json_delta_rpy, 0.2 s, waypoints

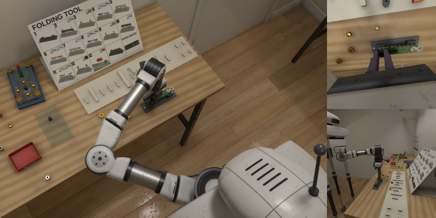R 694 -67 913, 0 0 -100, 15 -99 0, 15. Base. Camera 194 325 2143, 32 -30 -90, -52 -85 10

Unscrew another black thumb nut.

{"arm": {"position": {"x": -1.0, "y": -0.2, "z": 0.0}, "rotation": {"roll": 0.2, "pitch": 0.0, "yaw": 28.0}, "grip": 0.00}, "base": {"forward": 0.0, "left": 0.1, "turn_left": 0.0}}
